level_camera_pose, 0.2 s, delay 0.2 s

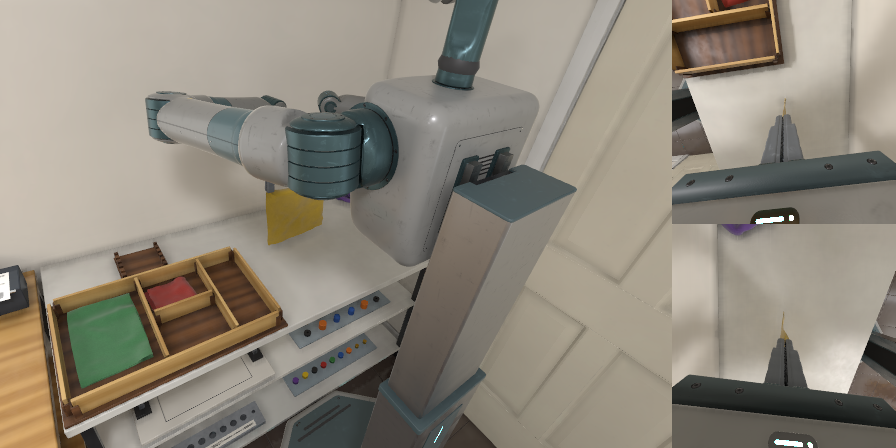R 19 603 1191, 0 100 0, 60 0 -80, 2. L -146 605 1068, 0 100 0, -60 0 80, 1. Base. Camera 855, 7 56 83, 99 -12 0
R505651548500600500560500420002 L464651517500600500440500580001 B500500500

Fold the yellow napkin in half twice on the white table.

R507655545498600502560503420000 L466655515498600502440497580001
